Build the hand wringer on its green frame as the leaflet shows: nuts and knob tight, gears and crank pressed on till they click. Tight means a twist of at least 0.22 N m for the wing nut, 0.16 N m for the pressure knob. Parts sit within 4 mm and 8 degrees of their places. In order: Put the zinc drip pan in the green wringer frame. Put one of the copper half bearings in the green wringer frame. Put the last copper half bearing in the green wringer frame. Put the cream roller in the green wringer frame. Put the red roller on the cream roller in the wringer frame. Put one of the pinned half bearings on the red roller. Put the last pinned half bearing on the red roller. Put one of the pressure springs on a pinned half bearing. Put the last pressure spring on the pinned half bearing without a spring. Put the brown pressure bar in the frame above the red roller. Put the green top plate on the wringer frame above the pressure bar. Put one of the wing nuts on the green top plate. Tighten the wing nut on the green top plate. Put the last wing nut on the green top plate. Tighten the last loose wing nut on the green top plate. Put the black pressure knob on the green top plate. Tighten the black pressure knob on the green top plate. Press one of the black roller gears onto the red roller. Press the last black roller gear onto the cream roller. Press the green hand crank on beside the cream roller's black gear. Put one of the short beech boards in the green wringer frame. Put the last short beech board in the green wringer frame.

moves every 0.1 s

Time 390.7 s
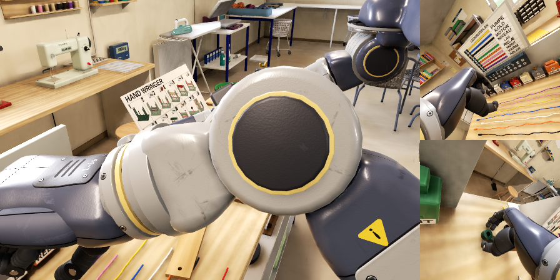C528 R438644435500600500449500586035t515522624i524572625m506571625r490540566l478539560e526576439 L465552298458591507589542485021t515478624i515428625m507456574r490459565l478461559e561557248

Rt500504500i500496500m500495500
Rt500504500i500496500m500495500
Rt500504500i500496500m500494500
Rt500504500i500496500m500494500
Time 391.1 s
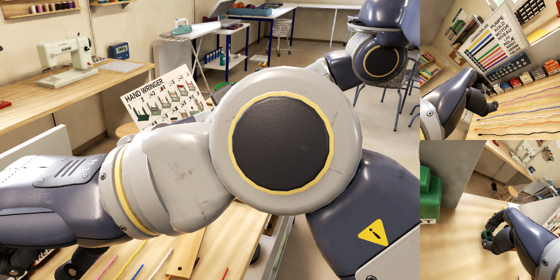C528 R438644435500600500449500586025t515526624i524567625m506565626r490540566l478539560e526576439 L465552298458591507589542485021t515478624i515428625m507456574r490459565l478461559e561557248

Rt500504500i500496500m500494500
Rt500504500i500496500m500494500
Rt500499500i500495500m500500499
R502500500t500502500i500499500m500498499
Rt501514496i499496498m499493496r500500498l500500498
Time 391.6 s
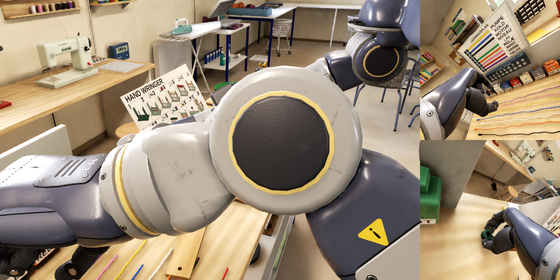C528 R438644435500600499449500586021t515526625i524563626m507562626r490540566l478539560e526576439 L465552298458591507589542485021t515478624i515428625m507456574r490459565l478461559e561557248

Rt502524493i498492497m499488496r500500497l501500497
Rt502524492i498490497m499489496r500500497
Rt502522493r500500497l501501497
Ri499489497r500500497
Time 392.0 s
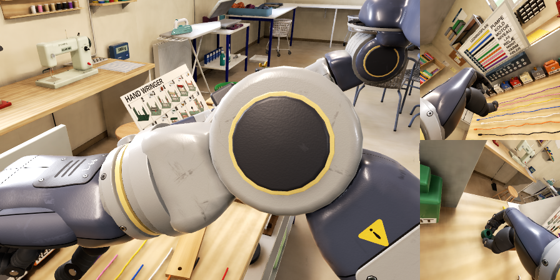C528 R439644435500600500449500586017t515530624i523564625m506560625r490540563l479539557e526576439 L465552298458591507589542485021t515478624i515428625m507456574r490459565l478461559e561557248

Ri499489496r500500497l501500498
Rr500500497l500500498
hold
R501498501r500501497l500500498
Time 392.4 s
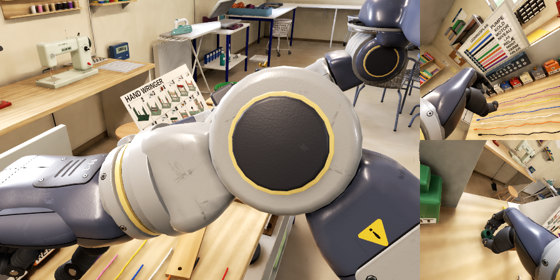C528 R439644435500600500449500586017t515530624i524563625m505560625r490540559l479540554e526576439 L465552298458591507589542485021t515478624i515428625m507456574r490459565l478461559e561557248

R503489501498499501500
R506479502496498504500l500501498e508501525
R512471503492497507500r499501498
R517465502488496509500t503524491i498488496m500489494
